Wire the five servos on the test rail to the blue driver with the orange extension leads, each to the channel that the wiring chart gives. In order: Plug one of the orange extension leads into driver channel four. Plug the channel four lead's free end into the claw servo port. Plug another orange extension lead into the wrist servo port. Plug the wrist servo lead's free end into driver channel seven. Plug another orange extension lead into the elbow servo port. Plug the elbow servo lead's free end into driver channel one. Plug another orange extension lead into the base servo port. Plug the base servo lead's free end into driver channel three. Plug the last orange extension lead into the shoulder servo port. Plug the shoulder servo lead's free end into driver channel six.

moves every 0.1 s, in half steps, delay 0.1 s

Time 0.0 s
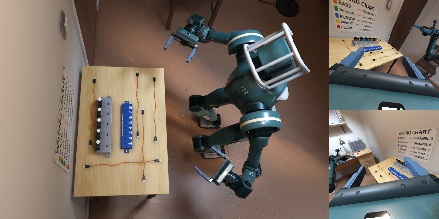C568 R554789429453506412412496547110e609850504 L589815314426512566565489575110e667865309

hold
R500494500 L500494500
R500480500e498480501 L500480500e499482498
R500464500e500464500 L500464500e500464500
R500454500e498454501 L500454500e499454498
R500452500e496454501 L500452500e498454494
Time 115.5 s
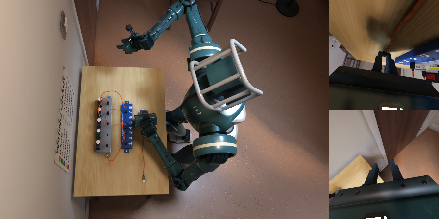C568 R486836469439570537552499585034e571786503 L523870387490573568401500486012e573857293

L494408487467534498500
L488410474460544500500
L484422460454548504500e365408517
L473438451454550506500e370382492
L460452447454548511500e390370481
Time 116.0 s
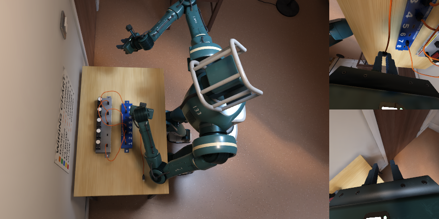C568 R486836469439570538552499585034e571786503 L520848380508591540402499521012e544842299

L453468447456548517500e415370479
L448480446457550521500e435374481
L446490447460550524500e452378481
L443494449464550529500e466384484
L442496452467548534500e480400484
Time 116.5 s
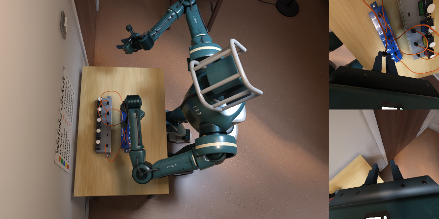C568 R486836469439570538552499585034e571786503 L507842365498600499423500563012e522808294

L440498453468548535500e491428487
L435502456472550538500e500456481
L430508462474550541500e504472473
L425516470481550544500
L426528479484548544500
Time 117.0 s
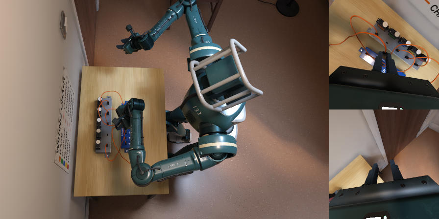C568 R486836469439570537552499585034e571786503 L489844353458589482460500592012e519790289

L442554488488546544500e516534466
L466572496493542540500
L488564500498528525500
L501544504499514513500
L502524503501506504500
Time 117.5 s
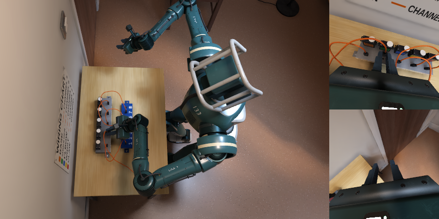C568 R486836469439570537552499585034e571786503 L478858351428570495494500600012e523797282

L501510502
L500504500
hold
hold
hold
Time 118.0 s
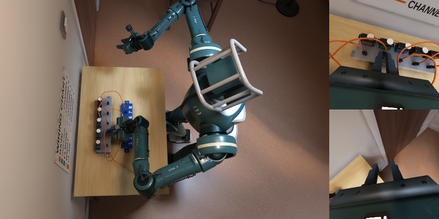C568 R486836469439570537552499585034e571786503 L479860351427569497496500600012e523799281

hold
hold
hold
L503500501
hold
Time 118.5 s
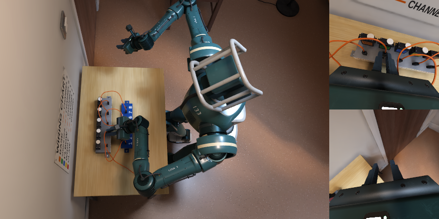C568 R486836469439570537552499585034e571786503 L479860351427569497496500600012e523799281

hold
hold
L500502500
L502506499499502503500
L504510499
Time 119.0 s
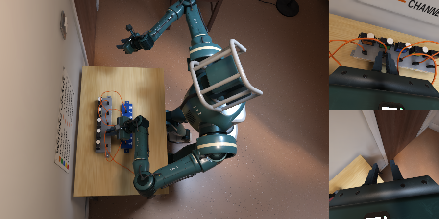C568 R486836469439570537552499585034e571786503 L479860352427569497496500600012e523799282

L504512499
L502510499500502500500
L499510498
L497510499
L498510501
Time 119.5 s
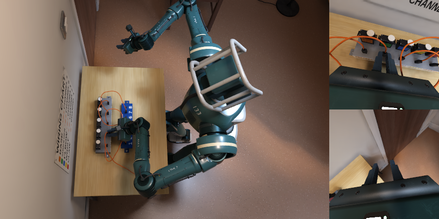C568 R486836469439570537552499585034e571786503 L479863351427568498497500600012e524801281

L498510501
L500510500
L502510499
L502514499
L502516499
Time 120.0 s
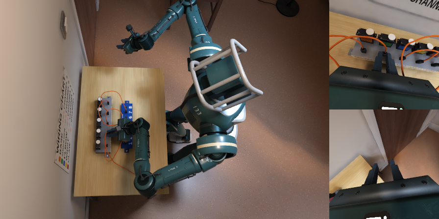C568 R486836469439570537552499585034e571786503 L479865351426567498497500600012e524802282

L503518498
L503518498
L503518498
L502514499
hold
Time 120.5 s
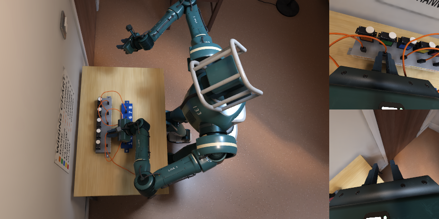C568 R486836469439570537552499585034e571786503 L479866351425567498498500600012e524803282

hold
hold
hold
L500506500
L500500500
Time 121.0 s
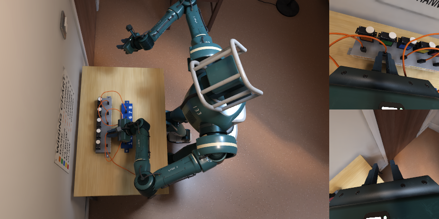C568 R486836469439570537552499585034e571786503 L479866351425567498497500600012e524803282

L498498501
hold
hold
hold
hold
L500498500501500502510
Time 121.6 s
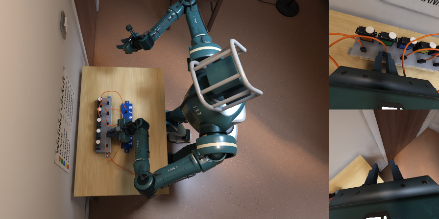C568 R486836469439570537552499585034e571786503 L479866351427568498497500600012e524803282

L498498501501500502507
hold
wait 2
L502500499
L504498499
L510490501
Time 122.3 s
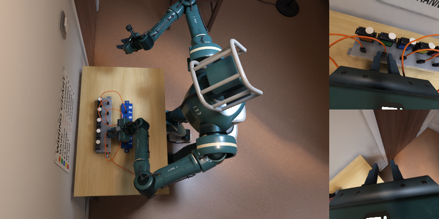C568 R486836469439570537552499585034e571786503 L479866352426568498497500600019e524803282

L517482501
L532472501
L545460499
L563440502
L579424503497500499500
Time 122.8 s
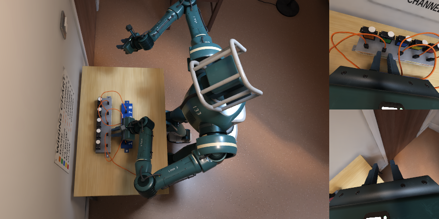C568 R486836469439570537552499585034e571786503 L486860352426568498497500600019e524800280

L582414504491496494500
L569414503481492486500
L543416496468490473500e472424552
Re500500500 L523422485459490460500e478390550
L520442458460490450500e498388518
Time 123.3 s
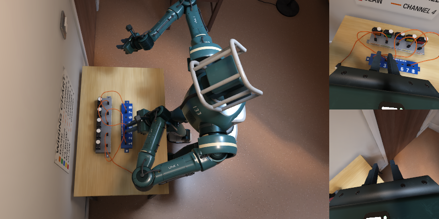C568 R486836469439570538552499585034e571786503 L504838351434574486494514599019e520789287

L524468431464490442500e515404483
L525486414474492438500e529418460
L525494410482494436500e536430450
L525498407490496437500e540456440
L526500404495496438500e541476435
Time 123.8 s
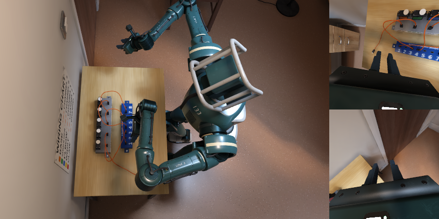C568 R486836469439570537552499585034e571786503 L510829333481589458504543590019e525764282

L527502403502498437500e540494433
L527504406507498438500e538500441
L524518413514496441500e533518445
L522534424519494442515e525542450
L514562448526494445500e506562470
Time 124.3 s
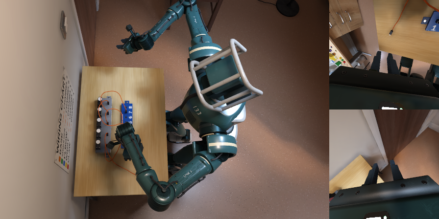C568 R486836469439570537552500585034e571786503 L517831308534586463524530592019e535763265

L507584474530494451500e492574488
L501604490522494469500e481570508
L501610497513496487500e479560516
L500584500e488544510
L500552500e494528506
